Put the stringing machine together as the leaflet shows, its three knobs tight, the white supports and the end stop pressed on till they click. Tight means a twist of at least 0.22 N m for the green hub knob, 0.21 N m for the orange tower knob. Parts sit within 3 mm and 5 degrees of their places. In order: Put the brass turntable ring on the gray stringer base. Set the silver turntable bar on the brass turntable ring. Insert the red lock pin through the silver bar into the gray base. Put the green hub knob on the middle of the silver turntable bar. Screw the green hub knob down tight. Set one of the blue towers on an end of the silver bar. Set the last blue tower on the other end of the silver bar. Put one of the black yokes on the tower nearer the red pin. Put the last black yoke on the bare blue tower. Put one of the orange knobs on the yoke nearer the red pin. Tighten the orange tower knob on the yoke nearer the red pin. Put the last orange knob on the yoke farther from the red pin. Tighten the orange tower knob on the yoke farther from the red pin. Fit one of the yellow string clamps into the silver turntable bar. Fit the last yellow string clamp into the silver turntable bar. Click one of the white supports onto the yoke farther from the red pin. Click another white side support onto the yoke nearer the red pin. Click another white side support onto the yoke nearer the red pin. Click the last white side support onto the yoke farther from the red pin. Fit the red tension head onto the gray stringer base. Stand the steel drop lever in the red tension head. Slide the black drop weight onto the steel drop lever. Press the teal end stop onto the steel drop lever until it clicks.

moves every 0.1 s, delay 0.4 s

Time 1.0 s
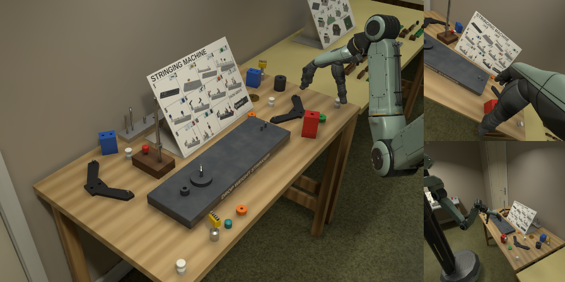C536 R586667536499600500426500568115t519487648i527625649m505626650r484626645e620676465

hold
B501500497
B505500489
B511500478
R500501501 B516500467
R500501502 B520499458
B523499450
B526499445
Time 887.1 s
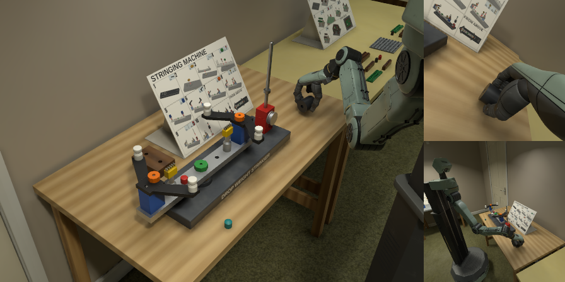C536 R593719604499600499434500575035t524525649i530580649m507579647r486552567e613683502

R499497500500515500500
R499497500501515500500
R499498500500515500500
R499497500500515500500t500536489m500480489
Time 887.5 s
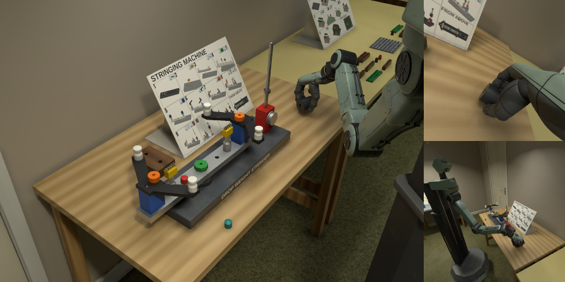C536 R592719604499600499456500590035t524525649i530580649m507579647r486552567e610686497

R498497500500515500500
R499497499500516499500
R499497499500516499500
R498496500500515500500
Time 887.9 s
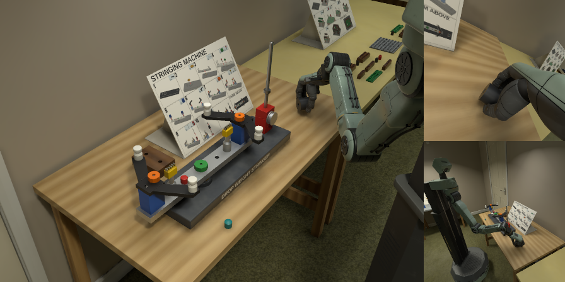C536 R592719604499600500478500598035t524525649i530580649m508579647r486552567e608688494

R498497500500514500500
R499498500500514500500
R499500499500511500500
R499501499500507500500
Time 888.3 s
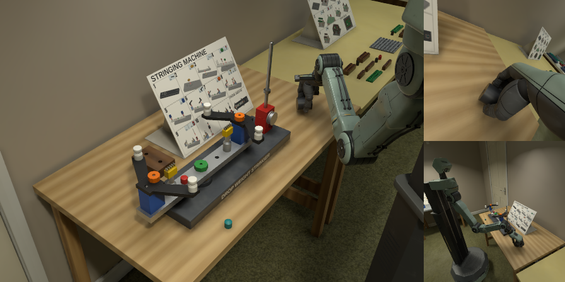C536 R591719604499600500499500600035t524525649i531579649m509579647r486552567e606689492

R500503499500504499500
R500503500
R500501500
R500498500500500501500
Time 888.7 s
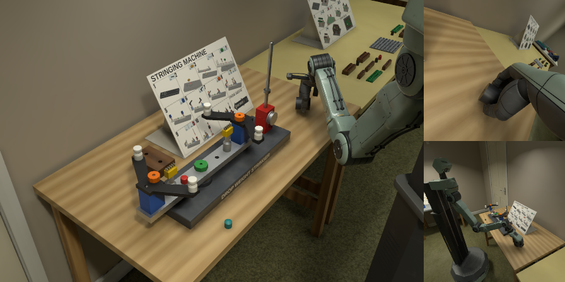C536 R591720604499600500518500598035t524525649i531579649m509578647r486552567e603689492

R500497500
hold
hold
R500498500
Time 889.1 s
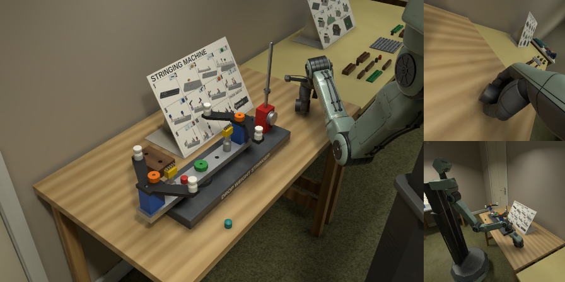C536 R591722604500600500520500598035t524525649i531579649m509578647r486552567e602689492

hold
R500499499
R500499499
R500499499
hold
